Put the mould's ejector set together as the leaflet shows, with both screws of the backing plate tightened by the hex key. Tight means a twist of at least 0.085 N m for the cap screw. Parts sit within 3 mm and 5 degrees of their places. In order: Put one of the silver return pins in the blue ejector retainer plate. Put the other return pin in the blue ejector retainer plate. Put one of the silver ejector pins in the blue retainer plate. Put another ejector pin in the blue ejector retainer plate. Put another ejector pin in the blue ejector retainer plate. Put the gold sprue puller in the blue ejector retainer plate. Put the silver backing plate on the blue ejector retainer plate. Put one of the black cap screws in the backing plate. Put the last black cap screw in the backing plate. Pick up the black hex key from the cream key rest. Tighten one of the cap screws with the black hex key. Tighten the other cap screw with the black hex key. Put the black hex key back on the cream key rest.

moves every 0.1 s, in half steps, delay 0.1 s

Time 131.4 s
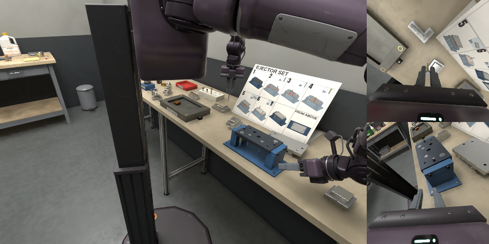C530 R584612371451557566587528540026e567508306 L562588482500600500596500472010e508491527

L511496418500522500500e576494469
L511498418500522500500
L513498417500522500500
L513498417500524500500
L512498419500522500500
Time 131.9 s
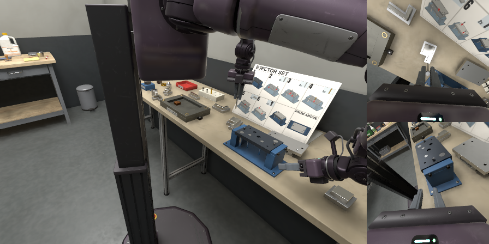C530 R584612371451557566587528540026e567508305 L566587459500600500588500452010e528490518

L510496420497522499500
L509496418497522499500e560494443
L511496418500522500500e562494436
L512496421500522500500
L509496425500522500500
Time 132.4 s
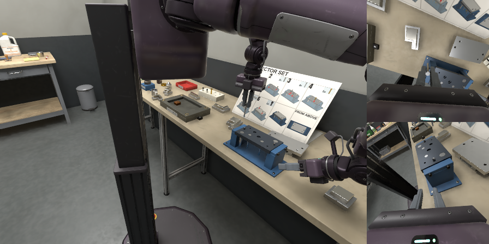C530 R584612371451557566587528540026e567508306 L570587436500600500576500435010e546489502

L508496433499518498500
L507496442499516498500
L507498453499514498500
L506498462500510500500
L504498469498508501500
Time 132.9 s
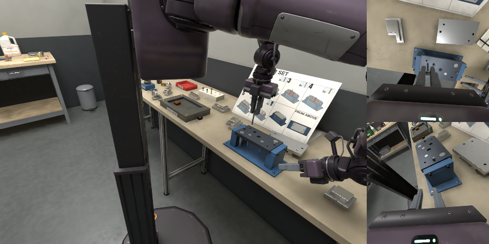C530 R584612371451557566587528540026e567508306 L572586420500600500564500423010e556490487

L501500474498508501500
L500506481
L500510487499504498500
L500510494
L499508498500502500500
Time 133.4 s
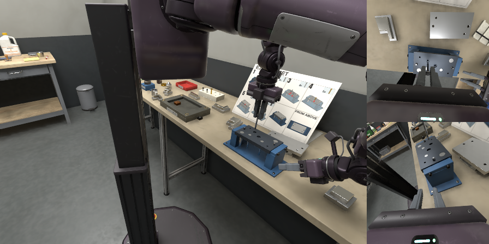C530 R584612371451557566587528540026e567508306 L574588414500600500560499420010e558492481

L498508501
L498506501
L498506501
L496506501
L496506501
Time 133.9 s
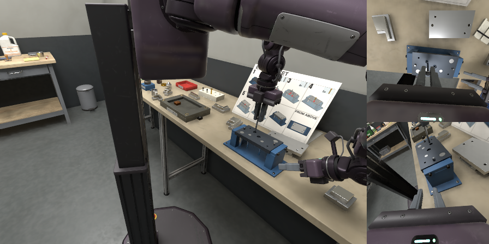C530 R584612371451557566587528540026e567508306 L574590413500600500560500420010e559493480

L497504503
L499502503
L499502503
hold
hold
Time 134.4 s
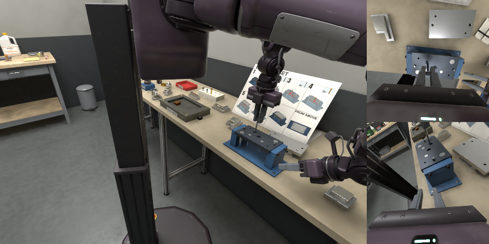C530 R584612371451557566587528540026e567508306 L574592413500600500560500420010e559494479

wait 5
L498500505
hold
hold
L497498503
L496498506
L498500505
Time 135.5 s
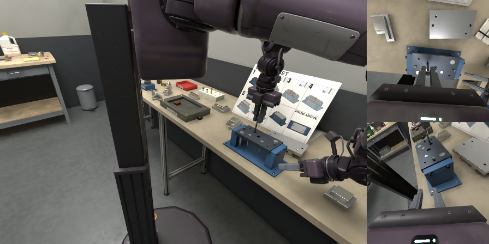C530 R584612371451557566587528540026e567508306 L574592414500600500560500420010e559494480

Le503492497
L499500503
L499498503
hold
L497500503
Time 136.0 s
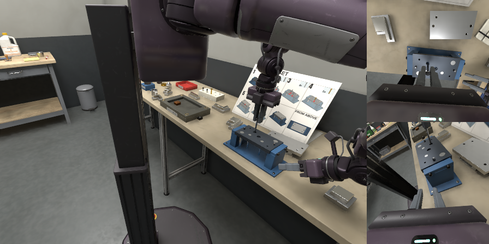C530 R584612371451557566587528540026e567508305 L574592414500600500560500420010e559493480

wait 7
L497500503
L499502503
L498502501
hold
L496500501
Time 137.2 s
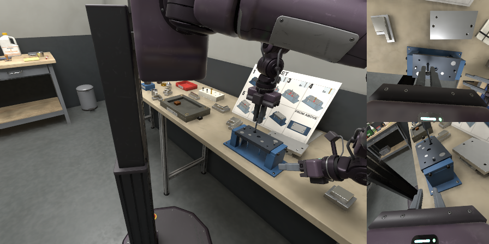C530 R584612371451557566587528540026e567508305 L574593414500600500560500420010e559493480

hold
L499500503
L499500503
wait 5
L498500501
hold
L496500501
L496500501
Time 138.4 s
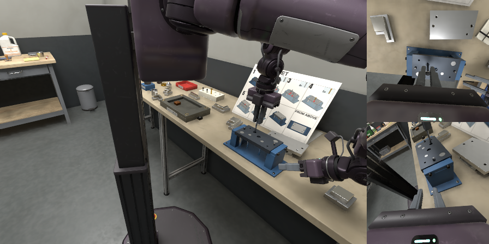C530 R584612371451557566587528540026e567508305 L574593414500600500560500420010e559493480

L496502501
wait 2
L496500501
L496502501
hold
L499500503
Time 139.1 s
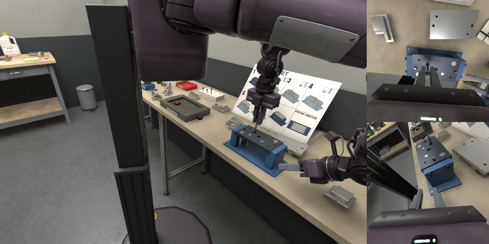C530 R584612371451557566587528540026e567508305 L574594414500600500560500420010e559494480

L499500503
hold
L496500501
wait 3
L499500503
L499502503
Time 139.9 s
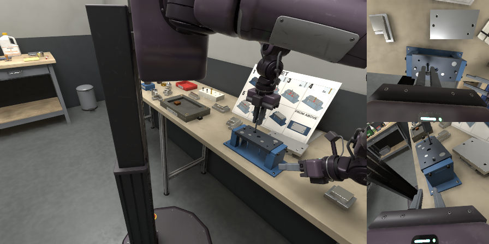C530 R584612371451557566587528540026e567508305 L574594414500600500560500420010e559494480

L496502501
L496502501
L496502501
L498502501
L498502501
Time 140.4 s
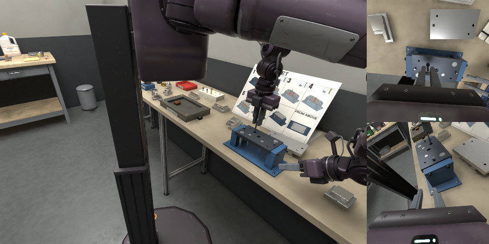C530 R584612371451557566587528540026e567508305 L574595414500600500560500420010e559495479

hold
hold
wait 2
L496504501
L499508503
L498512501
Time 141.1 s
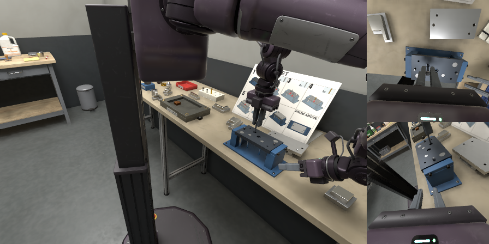C530 R584612371451557566587528540026e567508305 L574596414500600500560500420010e559495479

L498516501
L498518501
L498518501
L498516501
L498514501
